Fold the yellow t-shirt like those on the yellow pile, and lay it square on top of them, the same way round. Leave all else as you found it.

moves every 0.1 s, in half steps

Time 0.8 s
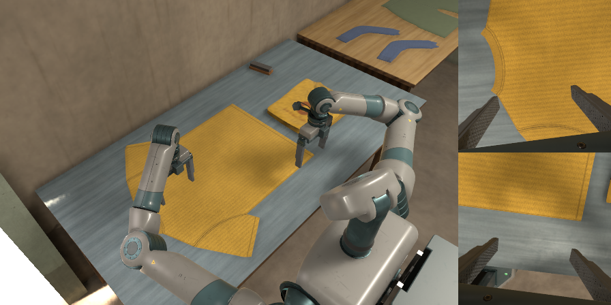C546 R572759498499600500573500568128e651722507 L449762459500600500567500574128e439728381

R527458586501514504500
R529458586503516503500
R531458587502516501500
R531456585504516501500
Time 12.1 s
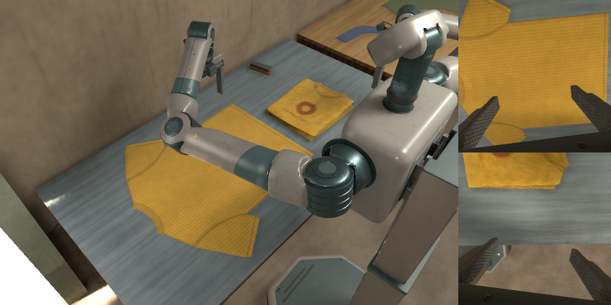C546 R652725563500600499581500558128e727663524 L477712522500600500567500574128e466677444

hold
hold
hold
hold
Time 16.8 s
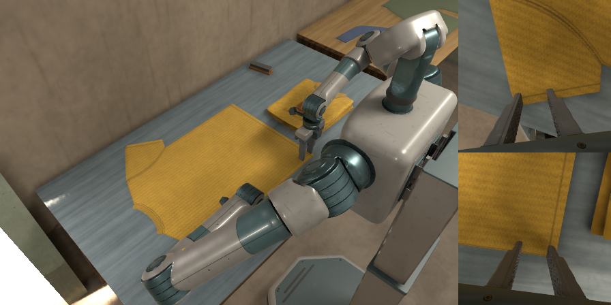C546 R574788522500600500571500570044e635692575 L512788420500600500527500596044e462709352

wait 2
L501498498
hold
R500502500 L502502499
R500508500 L502508501
R502514499 L503514503
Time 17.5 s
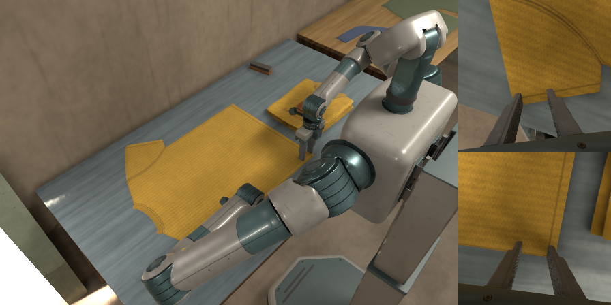C546 R574788522500600500571500570044e635693574 L512788420500600500527500596044e462710352

R501518498 L503516505
R501514498 L503516503
R501510498 L502512501
R502506499 L502508499
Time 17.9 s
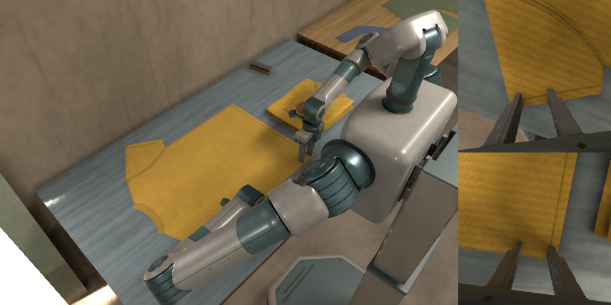C546 R574791522500600500571500570044e635694574 L512791421500600500527500596044e463711353

R502506499 L502504499
R502506499 L502504499
L502504499
hold
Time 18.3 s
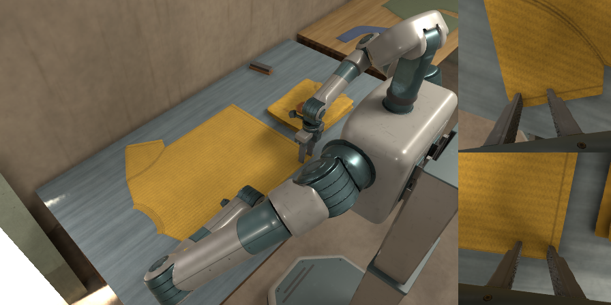C546 R574792522500600500571500570044e635695574 L512791421500600500527500596044e463712353

hold
R502504499
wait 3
R499504496498500501497 L501504502500498500497
R494504493 L503504503
R491504488500500500497 L504502507500500500497
R488504485500500500497 L504502509500500500497
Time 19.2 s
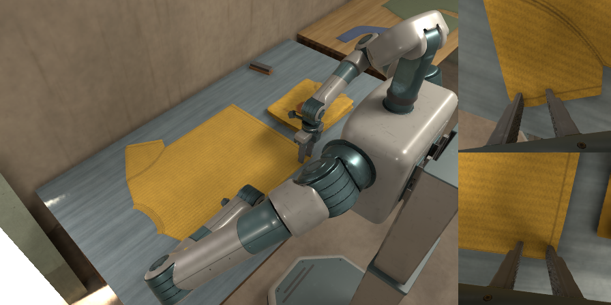C546 R573792521500600500571500570039e634695574 L512791422500600500526500596038e463712354

R488502485500500500497 L503504512500500500497
R490504486498500501497 L503504510500500500497
R494504491498500501497 L502502506500500500497
R497504495498500501497 L503502503500500500497
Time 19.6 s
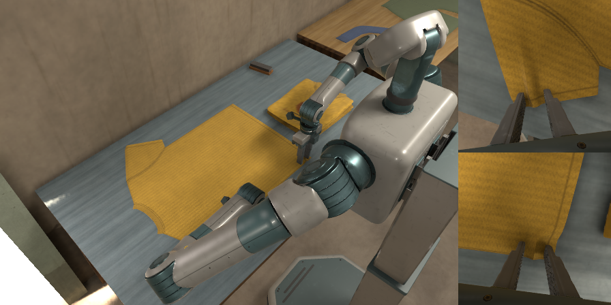C546 R571792520500600500571500570033e631696573 L513791423500600500526500597032e463713356

R499502496500500500497 L502504501500500500497
R499504496500500500497 L502504499500500500497
R501504498 L500504500500500500497
R501504498500500500497 L499504498500500500497
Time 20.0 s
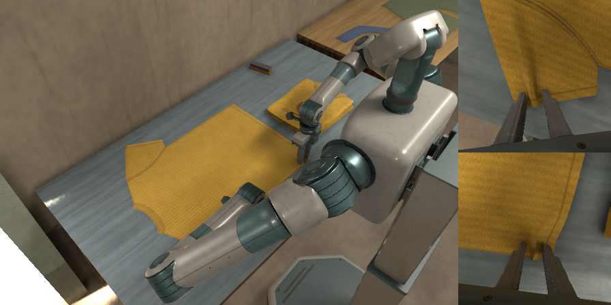C546 R571792520500600500571500570027e630696573 L513791423500600500526500596026e463713356

L499504498500500500497
R501504498500500500497 L501504498501500502497
L501504498501500502497
R501504498498500501497 L501504498500500500497
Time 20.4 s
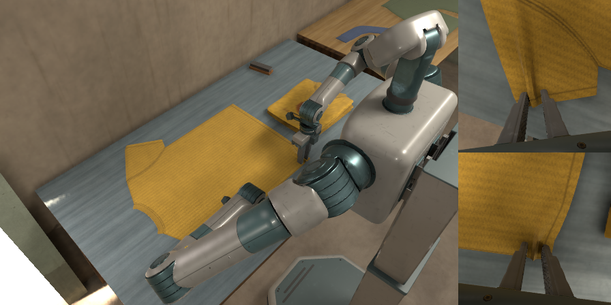C546 R571792519500600501571500570022e630696573 L513791423500600500526500596021e463713356

L501504498500500500497
R502504499500500500497 L499504498500500500497
L499504498500500500497
R501504498499500498497 L499504498500500500497
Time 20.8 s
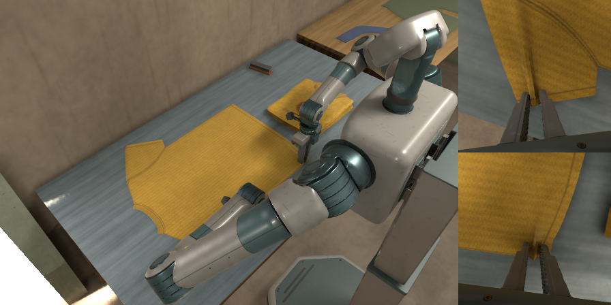C546 R571792519500600500571500570017e630696573 L513791423500600500526499596017e463713356

L501504498498500501497
R501504498498500501497 L502504499498500501497
hold
R502504499500500500497 L501504498500500500497
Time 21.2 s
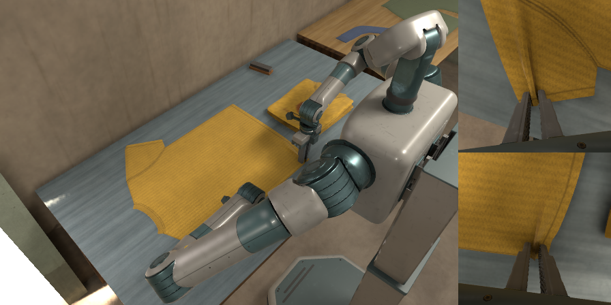C546 R571792519500600500571500570013e631696573 L513791423500600500526500596012e463713356

R502504499500500500493 L501504498500500500493
R502504499500500500494 L499504498500500500494
hold
hold
R500498500498500499500 L498492501500502500500
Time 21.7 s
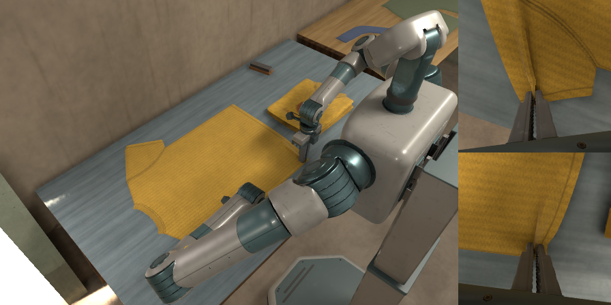C546 R571792519500600500571500570006e631696573 L513791423500600500526500596005e463713356

R499494502497498497500 L494480502499504498500
R497490503497498495490 L491470506499508498500
R497486503497500495500 L490464509497510497500
R495482503497500495500 L489462513497512497500
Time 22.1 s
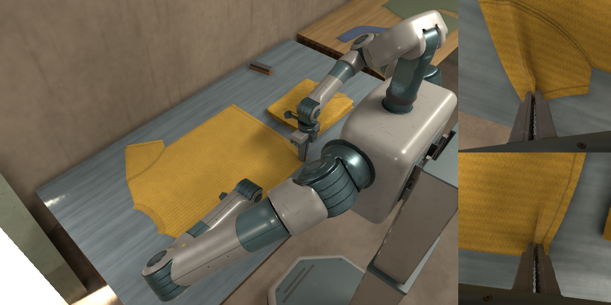C546 R571790520502600498571500571005e630695574 L511787424502600499530500595004e461711357

R493480506495500497500 L488460516499512496500
R492478508495500497500 L484460519499512496500
R494478508495500495500 L480458520499512496500
R492478508495500495500 L477456523497512495500
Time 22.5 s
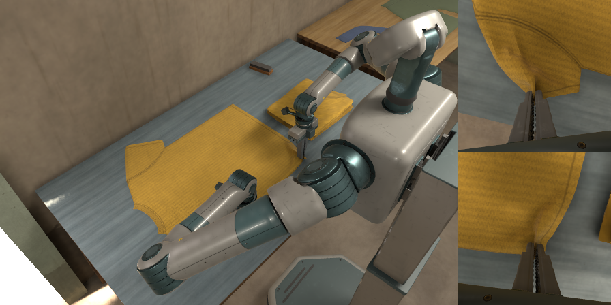C546 R569787521505600495571500570005e629692575 L508781428504600498537500593004e458706359

R488478511494500493500 L476454525497514495500
R487478512494500493500 L471452530497516495500
R485478514494500493500 L467452533498516494500e480460528
R483476515495500495500 L464454536496516493500e479460530
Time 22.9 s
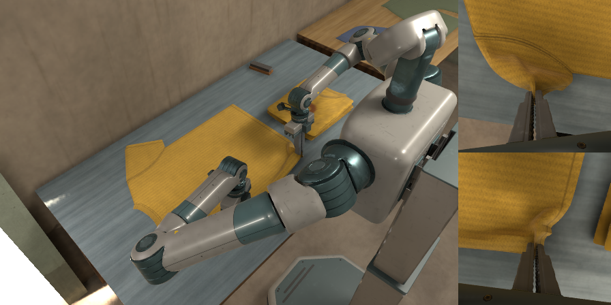C546 R567783524509599491571500571005e627689575 L503773433507600496545500589004e455700363

R482476519495500495500 L463456539496516493500
R482478519494500493500 L459458542497518495500
R481480522494500493500 L456458545497518495500
R479482522494500493500 L453462548497518495500
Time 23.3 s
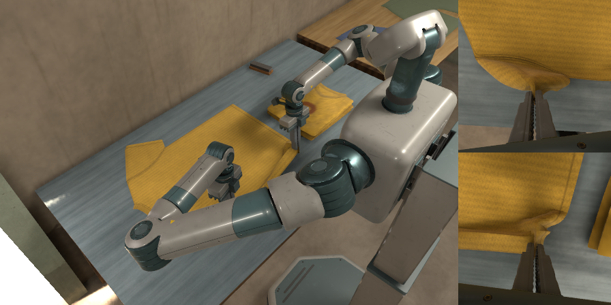C546 R563779527512598488571500570005e625686576 L496765440510599493554501584004e452694369

R477484525494500493500 L450466552497518495500
R476486525492500494500 L446472555497520495500
R476488525492500494500 L444476556495520495500
R476490525492500492500 L443482558495520495500
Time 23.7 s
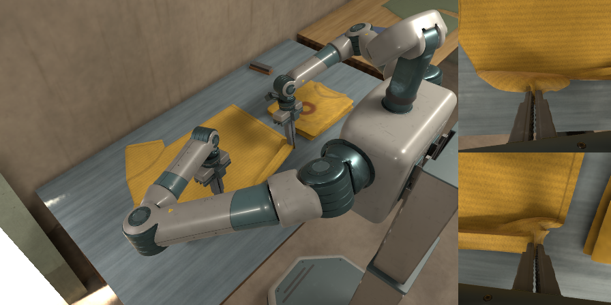C546 R559777531516597483571500570005e622685576 L486760450513599489564500577004e450691377

R476492525494500491500 L442488556495518495500
R474494526494500493500 L441494559495518495500
R474496526494498493500 L441500557495520495500e499488566
R474498526494500493500 L441504557495520495500
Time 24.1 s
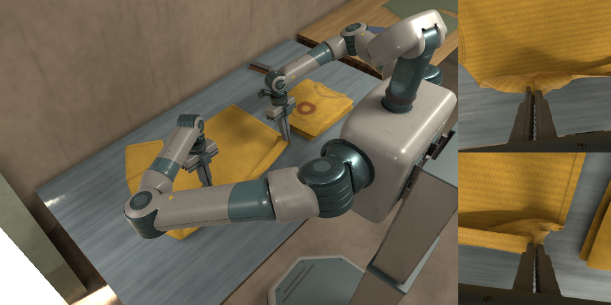C546 R554776536521595479571500571005e617684575 L476759460515597483572500569004e450689388

R476502525494500493500 L442508556495520497500
R476504525494500493500 L444514554495520497500
R477508525494500493500e458504490 L446520554495520497500
R477510523492500494500 L447524551495518497500
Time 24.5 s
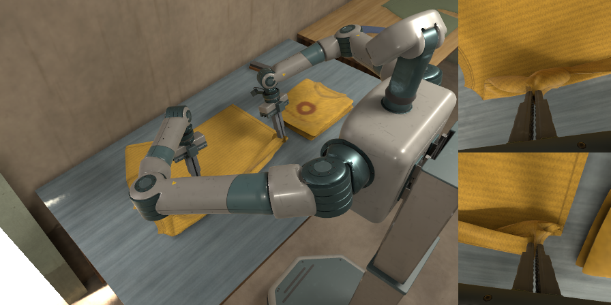C546 R550777541525593475571500571005e611685574 L466761470516596478580500560004e451689400

R479512522494500493500 L451528548495518497500
R480514520494500493500 L454532545496518499500
R484514519494500493500 L457534542496518499500
R484516517495500495500 L461538539496516499500
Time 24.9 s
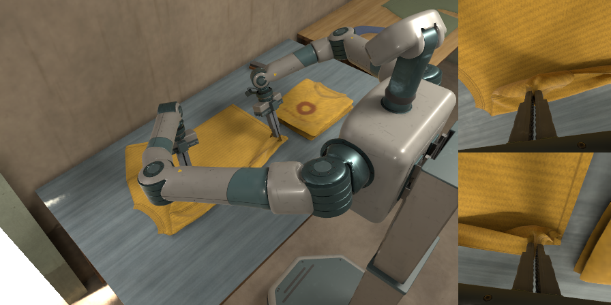C546 R546780545530591471571500570005e605687572 L457767478516595473586500551004e454690412

R486514516495500495500 L465540534496516499500
R485516512495500495500 L471542530496516499500
R486516510497500495500 L474542527496516499500
R489518507497500495500 L476542525496514499500
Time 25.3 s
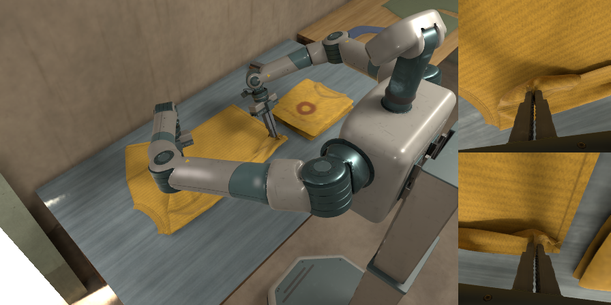C546 R543783547532589467571500570005e600690570 L451774485515594468591500542004e459693424

R491518506497498495500 L477540523496514501500
R494516508495500495500 L480538520496514501500
R494514508495500495500 L481536515496514501500
R496512507 L485534512496512501500
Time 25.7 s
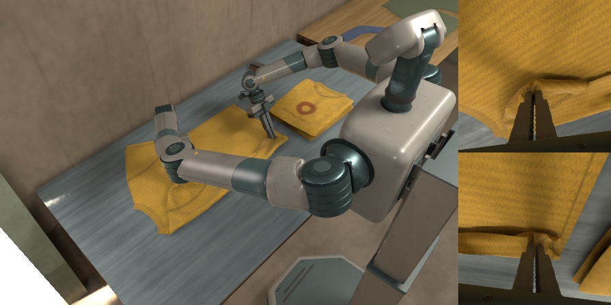C546 R541786549535587464571500570005e596693567 L447782488513592464594500535004e465696434

R495512505497500497500 L486532510496510501500
R497512503497498497500 L490530509498510501500
R496510501497498497500 L492526508498510501500
R498506501 L497518503
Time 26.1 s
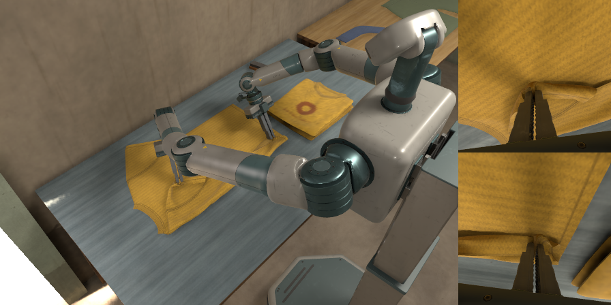C546 R541788550537585463571500571005e593695565 L445787491512592461596500529004e472698443

hold
L501500498
hold
hold
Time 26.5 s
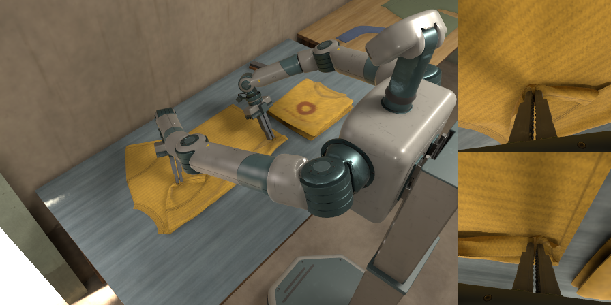C546 R540789550538585463571500571005e592695565 L445788491511591461596500527004e473699444

hold
hold
hold
L503498495
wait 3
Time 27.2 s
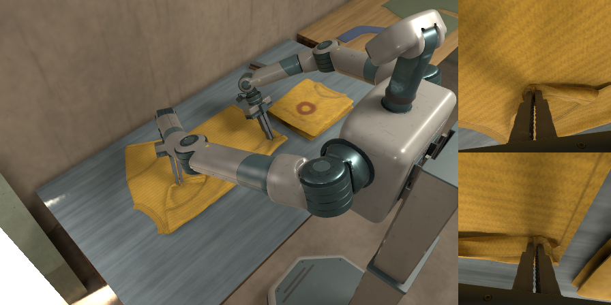C546 R540789550538585463571500571005e592695565 L445788491511591461596500527004e473699444

hold
hold
hold
hold
hold
hold
R501500498
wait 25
L503498495
R503500497 L505498495 B502500500
R507500494 L508498492 B503500500
R510500491 L510498489 B505500500
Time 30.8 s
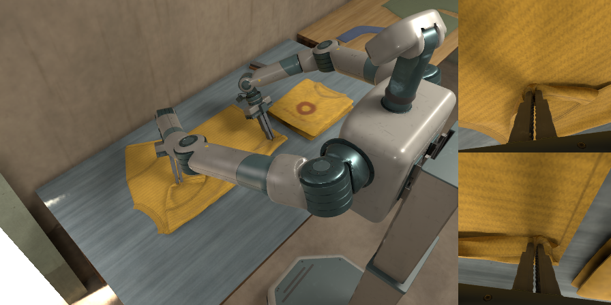C546 R540789550538585463571500571005e592695565 L445788491511592461596501527004e472699444

R513500488 L513498486 B507500500
R516498483 L516498483 B509500500
R518500483 L520500482 B510500500
R522498480 L521498478e484498477 B511500500
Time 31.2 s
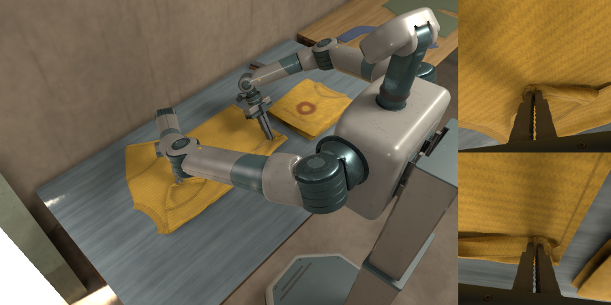C546 R540789550538585463570500571005e592695569 L444788491510592461596501527004e466699441

R523500477 L525498477 B512500500
R524500475 L526498474 B513500500
R528500474 L528498474 B515500500
R530498473 L528498472 B516500500
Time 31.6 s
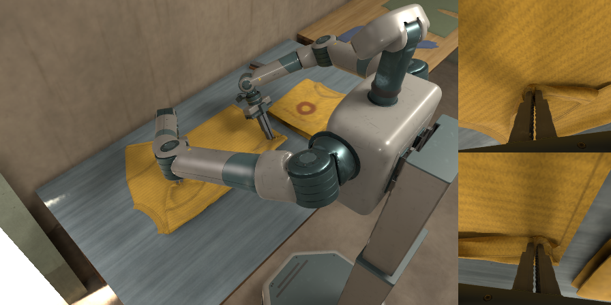C546 R540789551538585463570500571005e592695574 L445788491510592461596501527004e458699439

R530500472 L530498472 B516500500
R530500472 L530500472 B516500500
R532498471 L532498471 B516500500
R532498471 L531498469 B516500500
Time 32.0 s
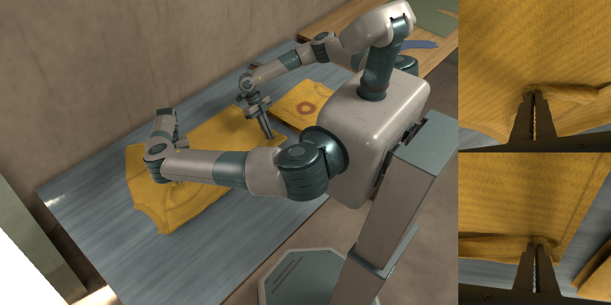C546 R540789551538585463571500571005e592695581 L444788491510592461596501527004e450700437

R532500471 L531498469 B516500500
R532500471 L532498471 B516500500
R530500472 L530500473 B516500500
R530498472 L528500474 B515500500
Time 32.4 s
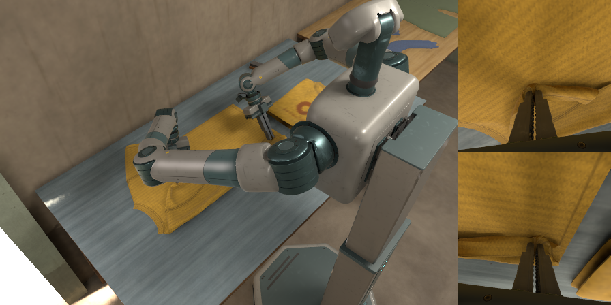C546 R540789551538585463571500571005e591695587 L444788491510592461596501527004e443701435

R528498474e514498505 L528500474 B514500500
R527498476e509498504 L526498474e494500485 B513500500
R523498477 L525498477 B512500500
R522500480 L522498480 B510500500
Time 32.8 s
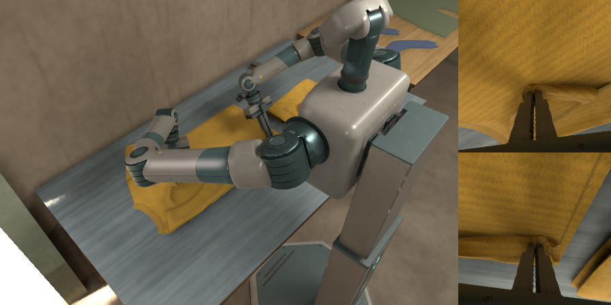C546 R540789550538585463571500571005e590694591 L445788491510592461596501527004e437701435

R518500483 L518498483 B509500500
R517500485 L514498484 B507500500
R513500488 L512498489 B506500500
R510500491 L510498491 B504500500
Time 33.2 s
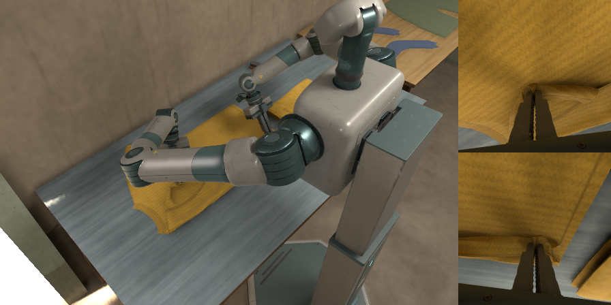C546 R540789550538585463570500571005e590694594 L445788491511592461596501527004e434701435

R506498492 L507498494
hold
hold
hold
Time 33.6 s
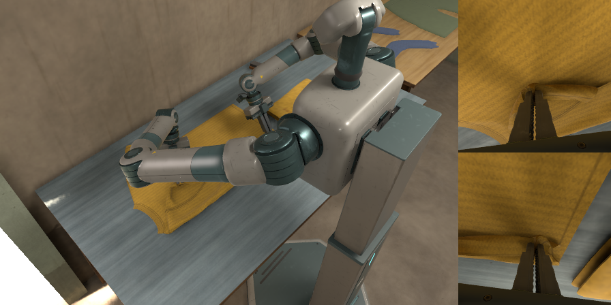C546 R541789550538585463571500571005e590694594 L445788490511592461596501527004e433702435

hold
R501498498497500497500 L501498498496500499500
R503496497494500493500 L503496497489500497500
R507494494491500490500 L503494497482500494500
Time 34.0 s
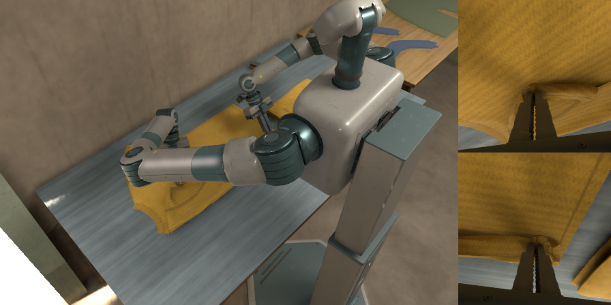C546 R541788550539584461571500571005e589695594 L445788490511590459596501528004e434702436

R507492494488500487500 L503494497478500493500
R509492494484500486500 L503494497476500494500
R509492494483500484500 L505494497473500493500e528498569
R509492494483500482500 L505494497471500491500e533488580
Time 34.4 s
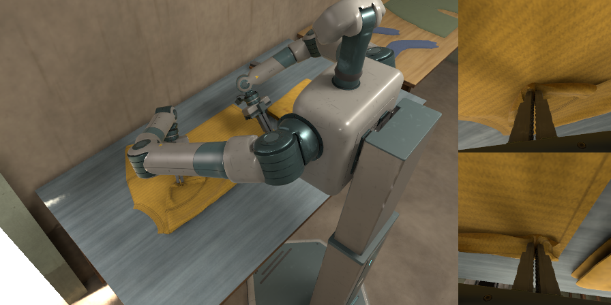C546 R542787549546576454571500571005e586697593 L446788490515583446596500528004e438702445

R509490494483500482500 L505492497469502492500
R509490494480500480500 L503492497469502492500e548492587
R509490494480500480500 L505492495469502492500e555498585
R509490494481500482500 L503492495471500493500e560504588
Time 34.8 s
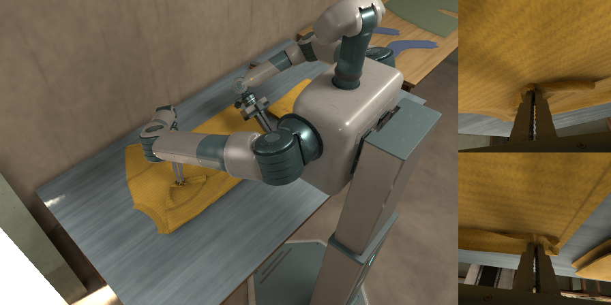C546 R543786548554565446571500570005e582700590 L446787489519570432596500527004e445701460

R507492494483500482500 L503490497471500493500e573518580
R507492494485500483500 L505492495474500494500e577528579
R507492494486500485500 L508494492475500492500e587530579
R507492494489500488500 L509500481475500492500e592530573
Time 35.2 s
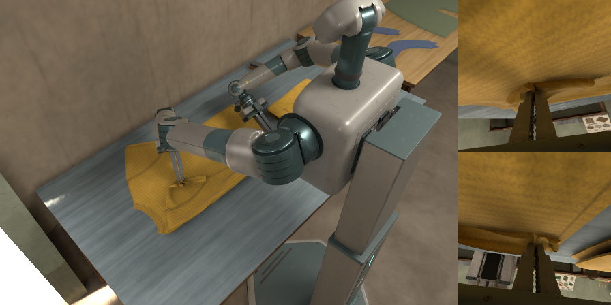C546 R544785548560553440571500570005e577704587 L447786489523557421596500528004e456704472

R507494494492500492500 L509500481480500495500e589532563
R505496497494500493500 L502494493e584532552
L498488509499502502500e570526539
R501498496497500497500 L497488511503504503500e546518525
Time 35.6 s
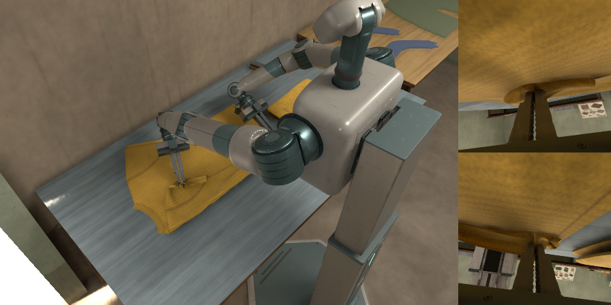C546 R545784547562548437571500570005e576706586 L447786488525549416596500528004e469708482

hold
hold
hold
hold
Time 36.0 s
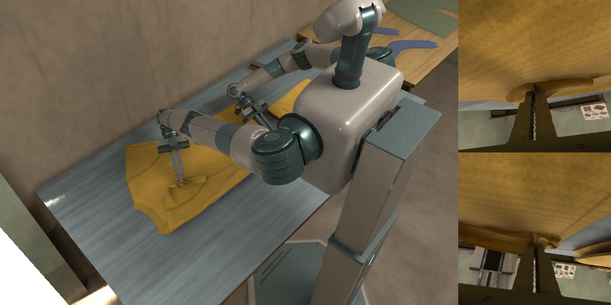C546 R545784547562546437571500570005e575706585 L447785490523550417596500527004e472709483

hold
L503488487502498499500
R501496498 L508478481504496501500
R503496497 L512462476507494502500
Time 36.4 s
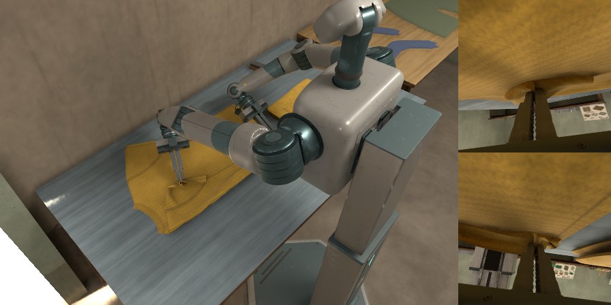C546 R545784547562546437571500570005e575706585 L447784489524551417596500528004e465703482

L520454472511494503500e396396451
L525444469513492503500e400406433
R505496495 L528436466516490504500
L531432461516488504500
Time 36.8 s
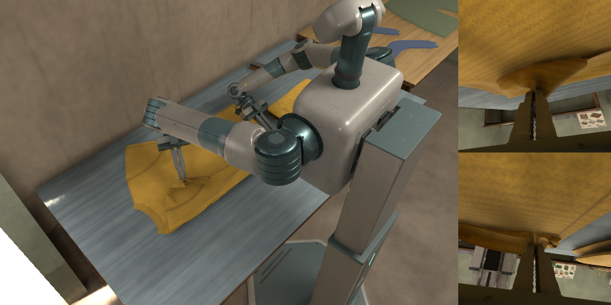C546 R546784547562546437571500570005e576706586 L451775483525558422595501532004e447684472

R505496495 L533434458516488504500
L535440454516486504500e436428415
R503496497 L535444454518486506500e438444407
R503496495501498502500e498496501 L535448454518484506500
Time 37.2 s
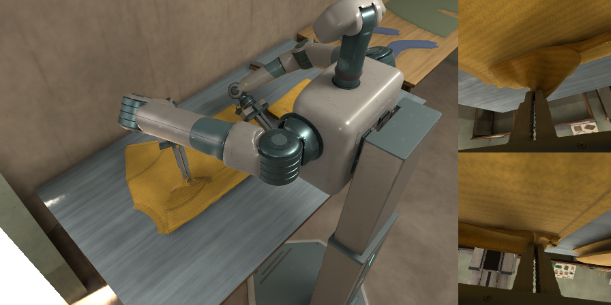C546 R546784546562547437571500570005e576706586 L457765476528566431592501538004e435669457

R505496495e498500501 L537450453520484507500e451454401
R505494495 L541450452520482507500e454462394
R507498494 L543454450521482509500e461472392
R505496495 L543458451519482509500
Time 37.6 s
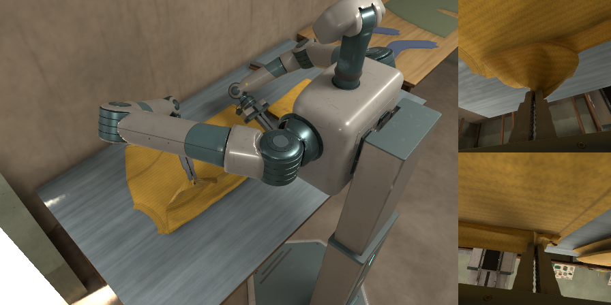C546 R547783546562547438571500571005e577705586 L464757468531576442588500547004e427661438

L540462454517484508500
L535470460514486507500
R501498498 L529476468509490504500
L519484478507494502500
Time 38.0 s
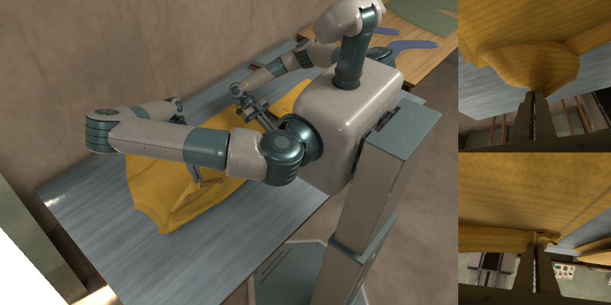C546 R547783545562547437571500571005e577705587 L469752461531582451584500554004e423656425

hold
hold
hold
hold
L503498497
